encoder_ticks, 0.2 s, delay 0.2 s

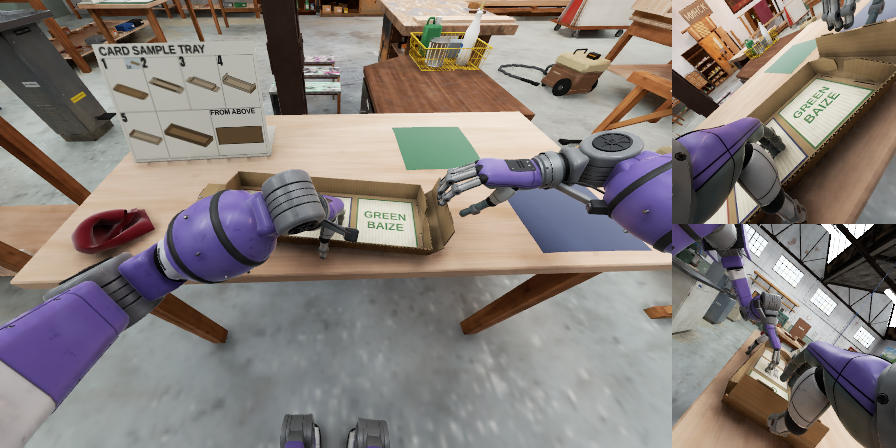R joints 84 63 -60 80 142 -72 -87, 498 -230 934, 4 50 -87, 7 86 50, 49, tips 15 15 124, 21 79 125, 4 79 125, -13 79 122. L joints 71 29 -59 122 27 -92 52, 462 27 860, -4 1 -100, -96 27 4, 80, tips 15 1 124, 21 -94 125, 4 -94 125, -13 -95 122. Torso joints 401. Base. Camera 170 3 1274, 62 3 -78, 4 -100 0
2998,2763,1366,2960,3668,1233,1061,49,15,15,124,21,79,125,4,79,125,-13,79,122,2860,2380,1382,3433,2355,1001,2638,80,15,1,124,21,-94,125,4,-94,125,-13,-95,122,401,0,0,2048

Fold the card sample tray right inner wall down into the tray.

2975,2764,1383,2863,3677,1153,993,49,15,15,124,21,79,125,4,79,125,-13,79,122,2858,2378,1381,3418,2367,1002,2633,82,15,1,124,22,-95,125,4,-98,127,-13,-95,122,401,0,0,2048
